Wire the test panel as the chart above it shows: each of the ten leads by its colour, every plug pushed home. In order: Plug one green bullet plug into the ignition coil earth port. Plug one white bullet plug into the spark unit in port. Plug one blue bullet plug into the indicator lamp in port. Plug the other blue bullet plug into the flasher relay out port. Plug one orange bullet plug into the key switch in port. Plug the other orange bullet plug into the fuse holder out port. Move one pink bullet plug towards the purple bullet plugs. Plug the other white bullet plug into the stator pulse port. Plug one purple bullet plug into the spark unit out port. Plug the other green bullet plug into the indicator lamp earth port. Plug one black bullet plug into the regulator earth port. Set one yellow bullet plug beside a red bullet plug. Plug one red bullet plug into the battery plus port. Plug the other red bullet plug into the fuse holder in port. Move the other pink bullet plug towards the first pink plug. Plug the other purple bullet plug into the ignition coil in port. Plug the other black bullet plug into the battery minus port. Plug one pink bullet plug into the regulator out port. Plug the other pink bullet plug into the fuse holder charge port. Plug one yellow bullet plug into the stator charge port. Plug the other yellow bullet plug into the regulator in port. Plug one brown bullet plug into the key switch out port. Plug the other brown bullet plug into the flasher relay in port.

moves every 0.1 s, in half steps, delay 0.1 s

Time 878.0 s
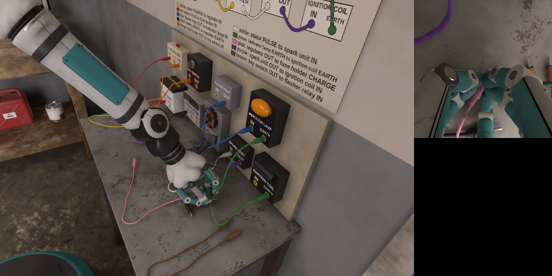C536 R507633367556583494465518408009t500488644i510496644m506508644r495514646l488492646e399511358

R459482502500496500500
R453484502500496500500t500504498
R451486501500494500500
R451486501500492500500
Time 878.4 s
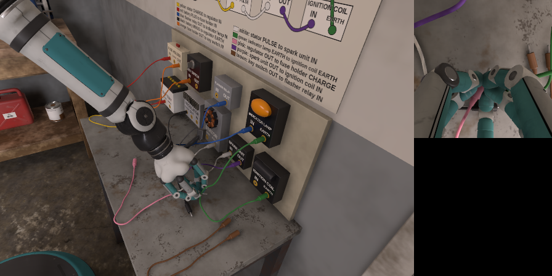C536 R499629368556583496467518407008t500489644i509496643m505508643r495514646l488492645e392506357

R453488500498488499500
R460490498499480497500
R467494497498474495500
R472496496496472494500
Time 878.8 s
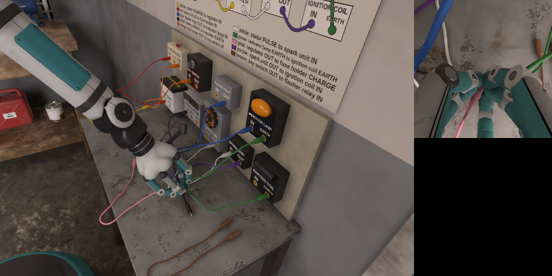C536 R490626368557582501477517404008t500489644i509496643m505508643r495514646l488492645e384501355

R473496499498472495500
R470496500499470496500
R468496499499470497500
R468498499498470499500
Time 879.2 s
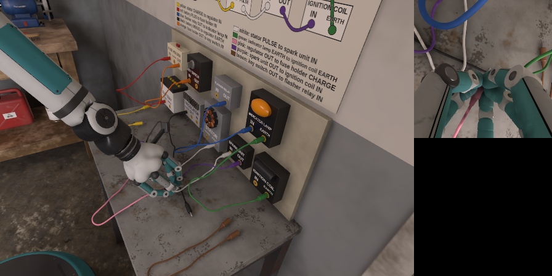C536 R484625368560579512499515401008t500489644i509496643m505508643r495514646l488492645e379499353

R471498498499470497500
R474498501499470497500
R476498506501470498500
R479500512500470500500
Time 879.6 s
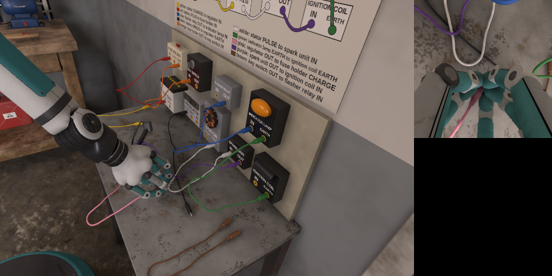C536 R477625369557579524522514403008t500489644i509496643m505508643r495514646l488492645e376498350

R482500515500470500500
R483500517500470500500
R484502515499470502500
R484502515501470503500
